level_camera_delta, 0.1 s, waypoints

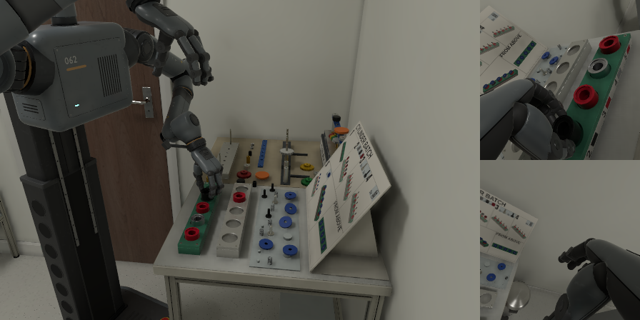R -119 156 730, 0 100 0, 89 0 -46, 96, tips 17 -13 122, 29 106 123, 6 107 125, -18 107 121. L -106 589 1004, -1 100 0, -75 0 66, 32, tips 17 -22 123, 26 -71 125, 6 -69 124, -13 -42 57. Base. Camera 645, 0 43 90, 100 0 0

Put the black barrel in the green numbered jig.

R501500501t500500500 L500510500500499500486t501484497i499508499m500508498r500501501 B500500500
